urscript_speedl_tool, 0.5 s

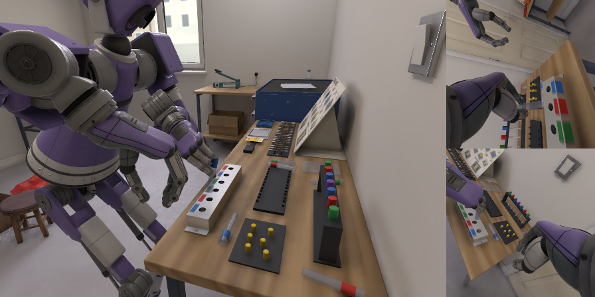R -110 206 332, 0 100 0, 98 0 19, 19, tips 15 30 125, 21 64 125, 4 64 125, -12 64 122. L -36 275 536, 64 77 1, -21 16 96, 4, tips 16 -34 124, 16 -60 125, 6 -45 63, -10 -43 56. Base. Camera 1190, -1 37 93, 100 2 0

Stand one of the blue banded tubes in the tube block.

speedl(in_tool([0.000, 0.000, 0.000, 0.00, 0.00, 0.00]), a=5) # right
rq_move(203) # right
set_thumb([0.000, 0.000, 0.000]) # right
set_index([0.000, 0.000, 0.000]) # right
set_middle([0.000, 0.000, 0.000]) # right
set_ring([0.000, 0.000, 0.000]) # right
speedl(in_tool([0.073, -0.078, -0.024, 0.05, -0.36, 0.46]), a=5) # left
rq_move(255) # left
set_thumb([0.000, 0.009, 0.005]) # left
set_index([-0.001, -0.008, 0.004]) # left
set_middle([0.000, 0.000, 0.003]) # left
set_ring([0.000, 0.001, 0.004]) # left
set_base([0.000, 0.000, 0.000])
